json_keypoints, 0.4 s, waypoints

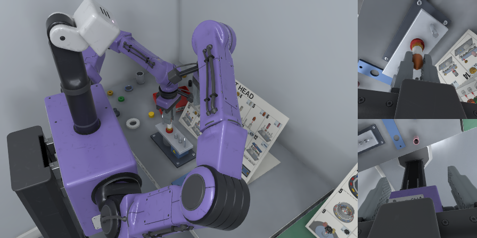R 342 -110 443, 0 0 -100, 0 -100 0, 94. L 358 198 143, 0 0 -100, 83 55 0, 17. Base. Camera 24 -636 1014, 29 65 -70, 91 -41 0
{"right": {"points": [341.7, -110.3, 563.4, 341.7, -53.2, 443.4, 342.0, -167.2, 443.3]}, "left": {"points": [358.7, 197.9, 263.4, 373.8, 207.9, 143.3, 343.2, 187.6, 143.4]}, "base": [0.0, 0.0, 0.000]}

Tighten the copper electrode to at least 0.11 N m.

{"right": {"points": [341.1, -109.8, 563.6, 341.2, -52.7, 443.6, 341.4, -166.7, 443.5]}, "left": {"points": [358.0, 198.5, 264.3, 377.9, 211.3, 144.2, 337.8, 185.4, 144.3]}}
